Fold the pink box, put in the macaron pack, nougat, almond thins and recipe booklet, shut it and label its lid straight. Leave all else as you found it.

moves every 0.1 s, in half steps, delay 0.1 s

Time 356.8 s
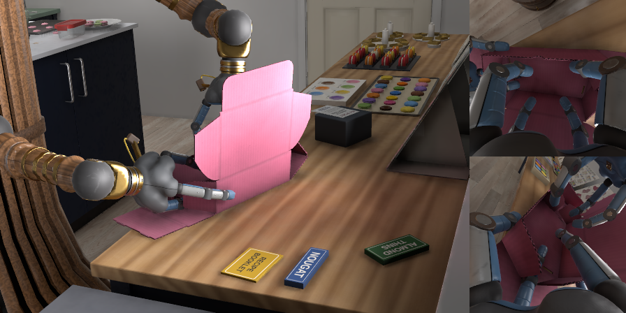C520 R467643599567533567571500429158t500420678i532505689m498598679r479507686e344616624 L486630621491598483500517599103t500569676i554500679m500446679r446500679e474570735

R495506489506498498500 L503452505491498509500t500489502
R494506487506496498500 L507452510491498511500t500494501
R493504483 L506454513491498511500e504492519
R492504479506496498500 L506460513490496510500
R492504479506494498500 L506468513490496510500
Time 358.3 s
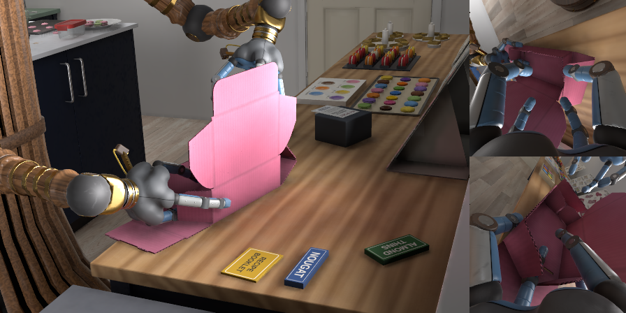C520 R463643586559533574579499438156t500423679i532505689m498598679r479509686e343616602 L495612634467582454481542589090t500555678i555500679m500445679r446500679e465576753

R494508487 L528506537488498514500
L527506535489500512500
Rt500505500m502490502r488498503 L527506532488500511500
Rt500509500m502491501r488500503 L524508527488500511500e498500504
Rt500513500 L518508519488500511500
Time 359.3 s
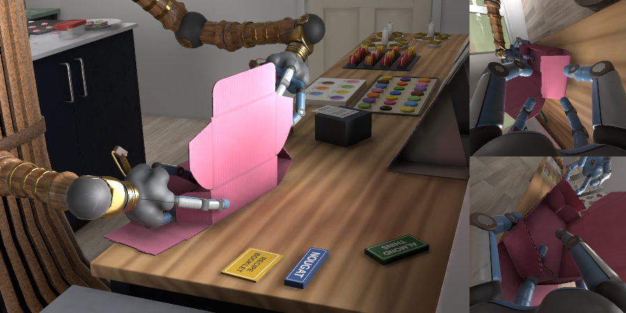C520 R462643584557533575580499440157t500420679i532505689m498597679r480506686e343616599 L508618648451558436469557576090t500555678i555500679m500445679r446500679e458582756

Rt500511500 L509540506487498509500
Rt500514499 L505538504489498508500
Rt500516499 L501532502490500507500
L500524500493500505500
L497512500
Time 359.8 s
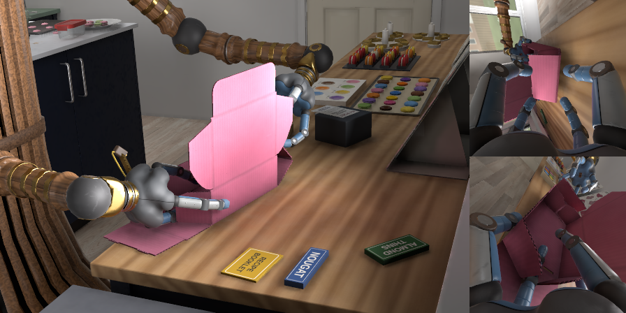C520 R462643584557533575580500440156t500421679i532505689m498597679r480507686e343616599 L510629650446545429463563568090t500555678i555500679m500445679r446500679e457585750

hold
hold
hold
hold
hold
L498500494e509492499
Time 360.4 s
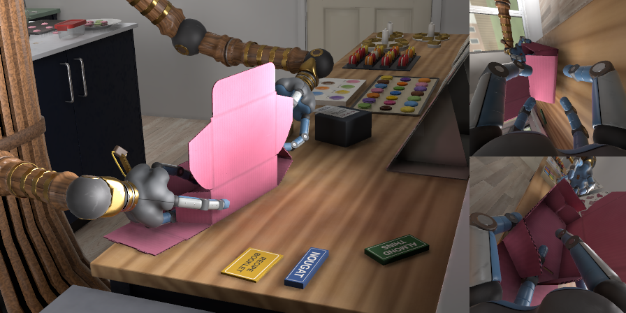C520 R462643584557533575580499440156t500421679i532505689m498597679r480507686e343616599 L510631650446543428462564567090t500555678i555500679m500445679r446500679e457585749

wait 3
R497510495
R497512495
R497514495 L499498498
hold
R497516495
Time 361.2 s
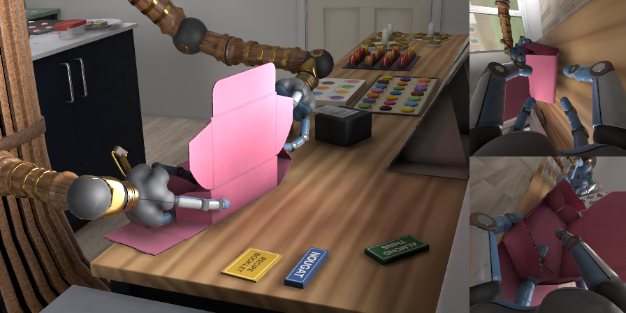C520 R462643584557533575580500440156t500421679i532505689m499597679r481507686e343616599 L510631650446543428462564567090t500555678i555500679m500445679r446500679e458585750

Rt500502500
Rt500503500
R497514495t500505501
Rt500509501
R495514496t500513501
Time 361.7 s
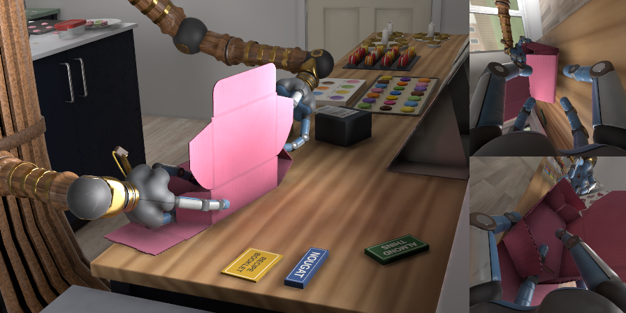C520 R463643584557533575580500440157t500419679i532505689m500596679r483506685e343616598 L510631650446544428462564567090t500555678i555500679m500445679r446500679e458585750

Rt500515500
Rt500518499
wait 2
Rt500502500 L498500497
Rt500503499 L498504494498500501500
R497516495t500505499 L497508492
Rt500509499 L496508491497500502500
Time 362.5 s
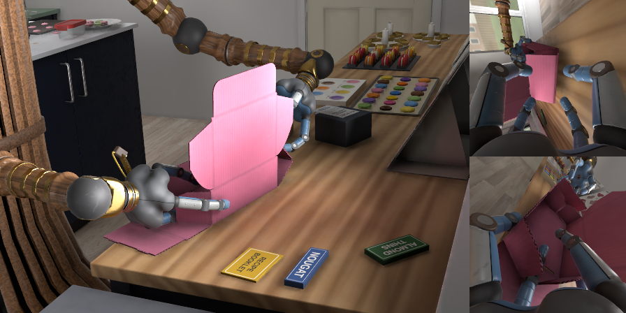C520 R462643584557533575580500440157t500420679i532505689m500597679r483506685e343616598 L510631649446543428462564567090t500555678i555500679m500445679r446500679e458585749

Rt500512499 L495506489
Rt500515500 L495508489500500503500
L495508489500502503500
L496508491498502501500
R497514495t500502501 L494506492498500501500
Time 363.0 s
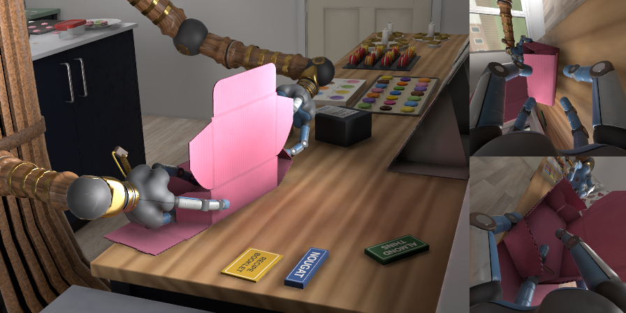C520 R462643584557534575580500440156t500421678i532505689m501597679r484507685e343616599 L509634647444540427461564566090t500555678i555500679m500445679r446500679e458585746

Rt500504501 L493506490498500501500
Rt500506501 L494506492498500501500
Rt500510501 L494504492497500502500
Rt500513500 L496504491
Rt500516499 L495504489498500501500
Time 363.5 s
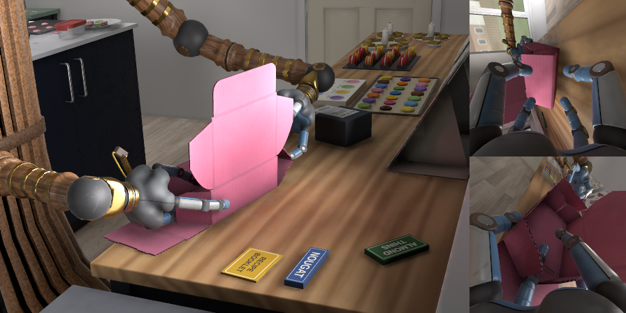C520 R463643584557533575580500440157t500420679i532505689m501596679r484505685e343616598 L508636645443537427460565564090t500555678i555500679m500445679r446500679e458586744

Rt500518498 L495502489498500501500
L495502489498500501500
Rt500503500 L495502489498500501500
Rt500504500 L492502489
Rt500505500 L492500489
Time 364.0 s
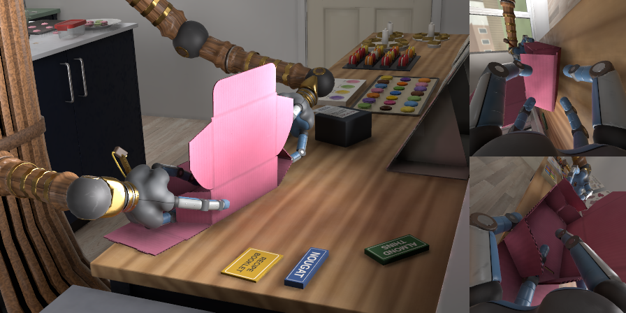C520 R462643584557533575580499440156t500421679i532505689m500597679r484507685e343616598 L507637642442535426459566563090t500555678i555500679m500445679r446500679e458586741

Rt500509500 L492500489500500500500
R495516496t500512500 L492500489
Rt500515500 L492500489
L492500489498500501500
L492500489
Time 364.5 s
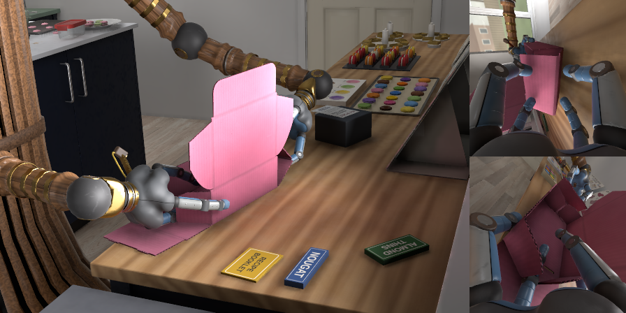C520 R462643584557533575580500440156t500420679i532505689m501597679r485506684e343616598 L506637640442535426459566563090t500555678i555500679m500445679r446500679e457587740

Rt500503500 L490500490
Rt500505500 L490498490
Rt500507500 L491498491
Rt500510500 L493496490
Rt500513500 L492496489
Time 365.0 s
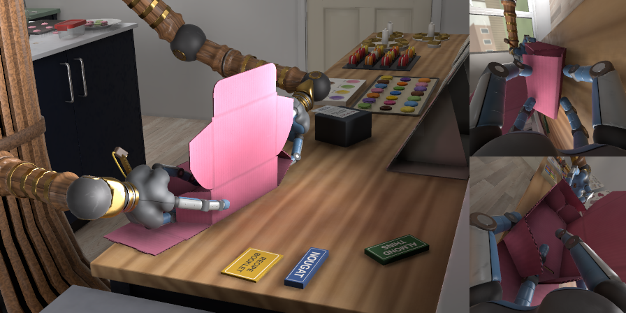C520 R462644584557534575580500440157t500420679i532505689m501597679r485506684e343616598 L504637637442534426459566562090t500555678i555500679m500445679r446500679e456588740

Rt500515500 L490494490
L490492490e502498503
L493490490
L496490491
L493492490
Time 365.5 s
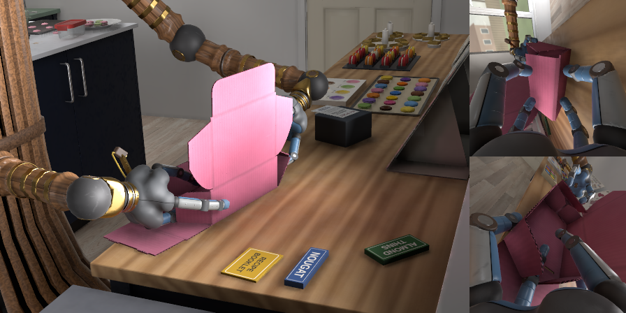C520 R462644584557533575580499440156t500421679i532505689m501597679r485507684e343616598 L502635635442534426459566563090t500555678i555500679m500445679r446500679e456588740

L491494491502500499500
Rt500502500 L491494491503500498500
Rt500504500 L493492490503500498500r500499500
Rt500506500 L493492490503500498500
Rt500509499 L493492490504500495500
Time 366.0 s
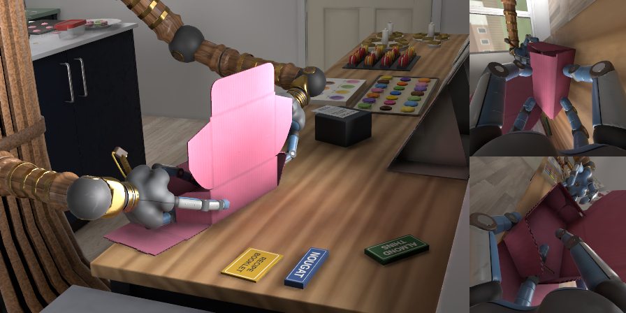C520 R462644584557533575580499440157t500420679i532505689m501596679r485506684e343616598 L501634633443536426459565564090t500555678i555500679m500445679r445501679e455589741

Rt500512499 L490494490505500494500
Rt500514499 L490494490507500495500r500498500
L492494489507500495500
L492494489507500495500
L490494490507500493500
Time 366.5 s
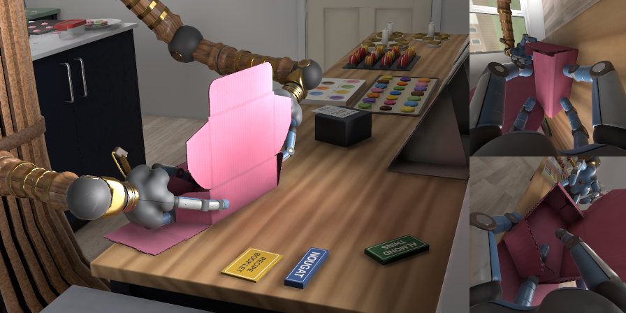C520 R462644584557534575580499440155t500421678i532505689m501596679r485507684e343616599 L499632631445543428462564567090t500555678i555500679m500445679r445500679e455589742

L490496490510500490500
L490496490512502489500r501498500
L489496488512502486500
L488498486512500486500e509490509
L491498487512500486500r502499500
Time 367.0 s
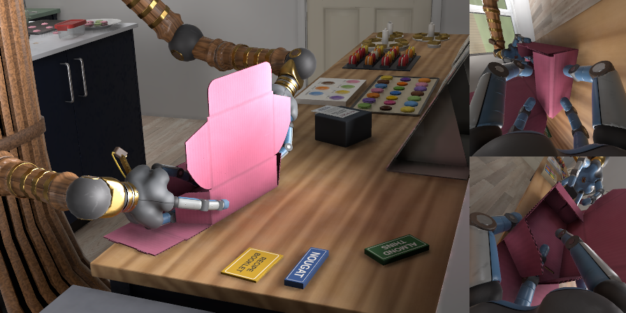C520 R462644584557534575580499440155t500421678i532505689m501596679r485507684e343616599 L497632628449555434468560574090t500555678i555500679m500445679r444500679e455588744

L490498490514500485500
L490498490514500488500
L493498493510500490500
L494498495
hold
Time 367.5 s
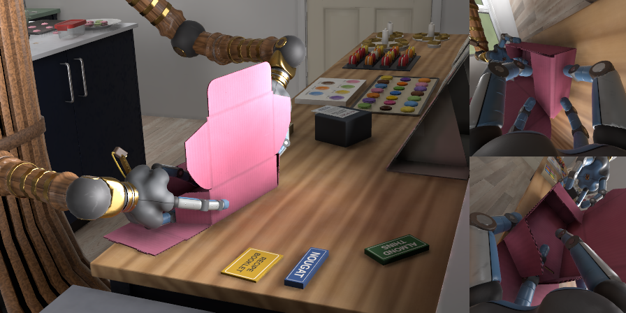C520 R462644584557533575580499440155t500421678i532505689m501596679r485507684e343616599 L495632626457568441475554581090t500555678i555500679m500445679r444500679e457586746

Lr503498499
hold
Li499500500m500501500
L499502498503500498500t500494500i494500500m500506500r501500500
L502506499508500494500t500489500i488500500m500512500
L502506499510500490500t500489500
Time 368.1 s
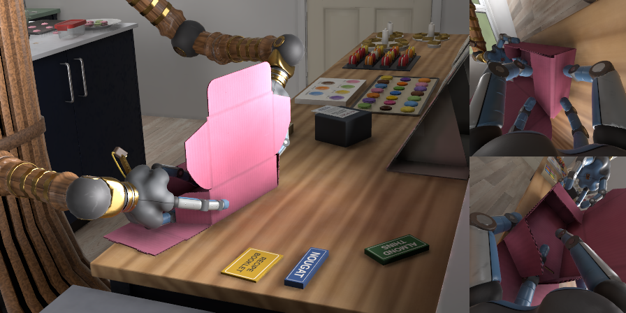C520 R462644584557534575580499440155t500421678i532505689m501596679r485507684e343616599 L495632626458570442475553581088t500554678i553500679m500447679r445500679e457586746

L504506499514500488500t500498499i495500498m500505498r508500498
L500506497517500486500
L497504495519500485500t500496499i494500498m500506498r513500498
L493502493520498483500t500494499r510500499e524480496
L491500491520498483500r507500500
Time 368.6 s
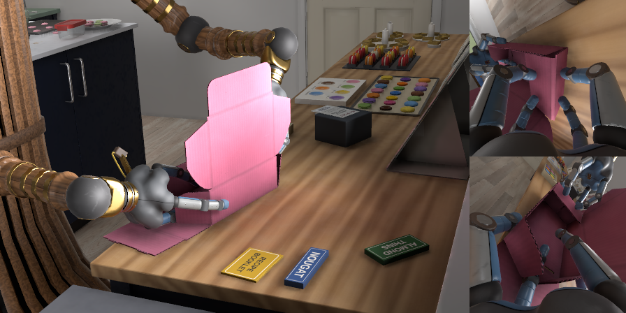C520 R462644584557534575580499440155t500421678i532505689m501596679r485507684e343616599 L496634627466581452481544588071t500547678i543500677m500457677r453500677e461583746

L492500489519500482500
L492502489519500482500t500495499i496500499m500503499r506499498
L493506490520498483500t500494499i495501499m500504499r507499498
L493508490520498483500t500494499i494502499m500505499r508498498
L493512490520500483500t500493498i492503499m500506499r509498498
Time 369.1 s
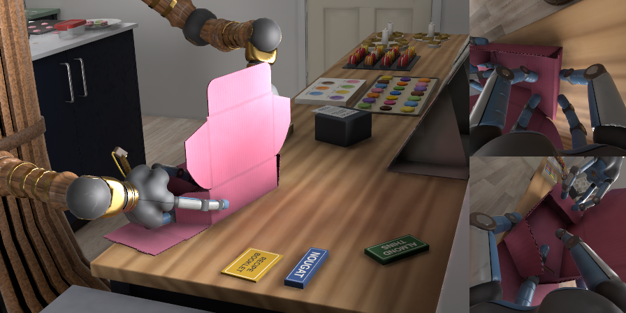C520 R462644584557534575580499440155t500421678i532505689m501596679r485507684e343616599 L495635626481593468485529595060t500543678i539498676m500463676r458501677e467577742

L493516490520500483500i492503499m500506499
L499500498498500501500
Li493501499r508499497
Rt500502501 Lt500494499i494499499m500504499r509500497
R498514497t500504501 Lt500497500i497500500m500501501r504500499
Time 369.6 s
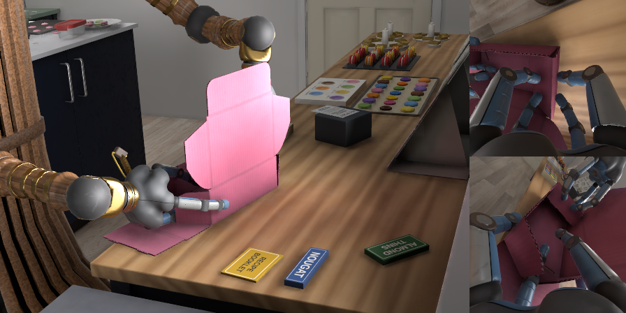C520 R462644584557534575580499440155t500421678i532505689m501595679r485507684e343616599 L495635625485595474486524596048t500537676i533500675m500469675r464500676e469575740

Rt500506502 Lt500496500i496501500m500502500r505499499
Rt500510501 Lt500495499i496502499m500503499r506499498
Rt500513501 Lt500494498i494501498m500505498r508499498
Rt500516499 Lt500493498i493501498m500506498r510499497
Rt500518498 Lt500495499i495501499m500503500r507499498
